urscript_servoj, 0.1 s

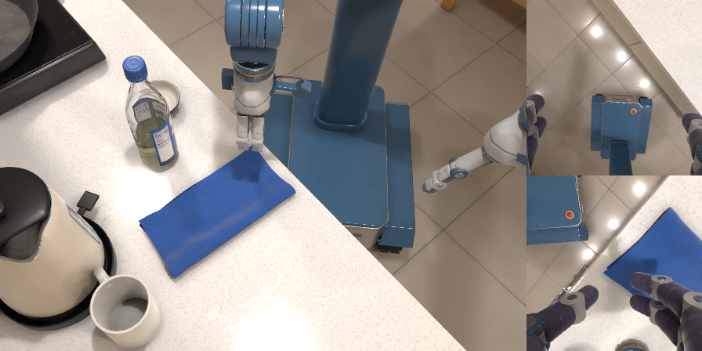R joints 154 3 117 -5 -36 3, 480 -238 77, 1 0 -100, 100 -1 1, 29, tips 0 -24 145, 12 23 146, -12 22 146. L joints 142 -17 68 14 -72 98, 620 87 188, 0 0 -100, 1 -100 0, 126, tips 0 75 145, 12 -74 147, -12 -74 147. Torso joints 727. Camera 967 -190 765, -50 -3 -86, -9 100 2
servoj([2.6900, 0.0609, 2.0391, -0.0922, -0.6267, 0.0602]) # right
rq_move(195) # right
set_thumb([0.000, -0.024, 0.145]) # right
set_index([0.012, 0.023, 0.146]) # right
set_middle([-0.012, 0.022, 0.146]) # right
servoj([2.4704, -0.3015, 1.1891, 0.2393, -1.2500, 1.7017]) # left
rq_move(0) # left
set_thumb([0.000, 0.075, 0.145]) # left
set_index([0.012, -0.074, 0.147]) # left
set_middle([-0.012, -0.074, 0.147]) # left
set_torso([0.727])

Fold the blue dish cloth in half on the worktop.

servoj([2.8196, 0.0643, 2.0485, -0.0888, -0.7525, 0.0569]) # right
rq_move(182) # right
set_thumb([0.000, -0.028, 0.146]) # right
set_index([0.012, 0.026, 0.147]) # right
set_middle([-0.012, 0.026, 0.147]) # right
servoj([2.4679, -0.3013, 1.1854, 0.2384, -1.2506, 1.7027]) # left
